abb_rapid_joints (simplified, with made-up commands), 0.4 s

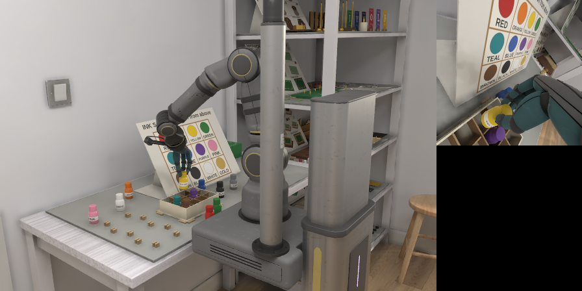R joints -5 4 10 127 -46 58 117, 401 -21 128, 0 0 -100, 27 -96 0, 16, tips 13 25 104, 18 53 105, 3 54 105. Torso joints 513. Base. Camera -536 922 559, 62 -75 -25, -77 -63 -2
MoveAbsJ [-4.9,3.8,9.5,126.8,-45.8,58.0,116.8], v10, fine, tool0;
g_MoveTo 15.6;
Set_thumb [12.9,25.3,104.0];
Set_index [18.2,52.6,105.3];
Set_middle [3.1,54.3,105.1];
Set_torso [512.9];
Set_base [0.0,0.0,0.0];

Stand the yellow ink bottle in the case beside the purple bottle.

MoveAbsJ [-4.8,5.3,9.2,127.9,-47.2,56.6,119.3], v40, fine, tool0;
g_MoveTo 1.0;
Set_thumb [12.9,33.3,102.0];
Set_index [17.1,47.6,103.2];
Set_middle [4.1,50.3,104.1];
Set_base [0.0,0.2,0.0];
